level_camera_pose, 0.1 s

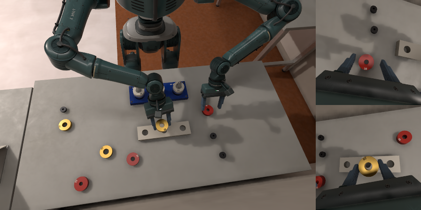R 41 690 204, 17 87 -47, -95 2 -31, 55. L 280 723 304, 6 87 -50, -99 -1 -13, 72. Base. Camera 787, 3 92 39, 100 -3 0
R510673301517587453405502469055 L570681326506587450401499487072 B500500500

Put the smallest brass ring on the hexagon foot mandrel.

R510668314514587452403501474044
